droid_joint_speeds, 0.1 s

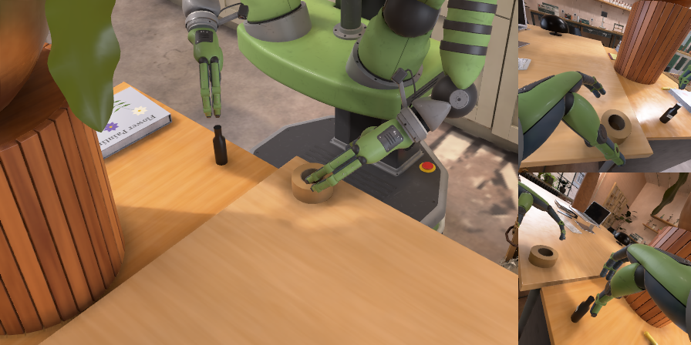R joints -70 33 -45 127 -40 -27 32, 533 104 121, 28 28 -92, 65 65 39, 61, tips 15 3 146, 23 79 144, 6 79 144. L joints 26 9 -18 132 84 46 -95, 480 364 76, 20 -68 -70, -98 -17 -11, 118, tips 15 28 141, 23 -110 144, 6 -110 144. Torso joints 280. Camera 1281 1023 946, -52 -56 -65, -69 72 -6

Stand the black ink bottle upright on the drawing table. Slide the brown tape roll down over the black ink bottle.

[0.03, 0.16, -0.01, 0.04, 0.11, -0.18, -0.07, 0.49, 0.000, 0.000, 0.000, 0.000, 0.000, 0.000, 0.000, 0.000, 0.000, -0.02, 0.05, 0.03, 0.08, 0.16, -0.03, -0.18, 0.00, 0.000, 0.000, 0.000, 0.000, 0.000, 0.000, 0.000, 0.000, 0.000, -0.001]
